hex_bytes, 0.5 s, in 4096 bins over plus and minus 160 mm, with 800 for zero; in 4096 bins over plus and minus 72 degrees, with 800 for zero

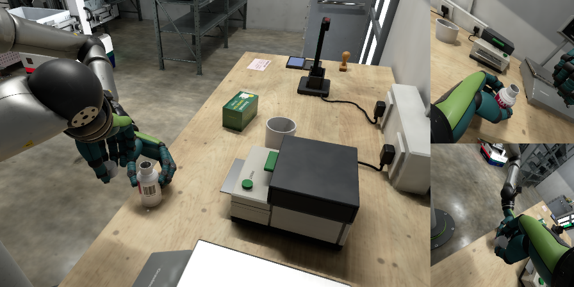R -194 339 390, 0 100 0, -17 0 98, 21, tips 15 29 124, 20 66 126, 4 64 125, -12 60 121, -27 62 109. L -148 442 471, 9 38 -92, -99 0 -10, 41, tips 16 -17 125, 21 -73 126, 4 -74 125, -13 -71 122, -28 -70 110. Camera 502, -1 59 81, 100 1 0

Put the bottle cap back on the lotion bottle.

800800800800800800F0D80080080080080080080080080080080080080080080085F838838800800800C438365E67117F592579B7FF89E7CE8058377ED7FF80F800
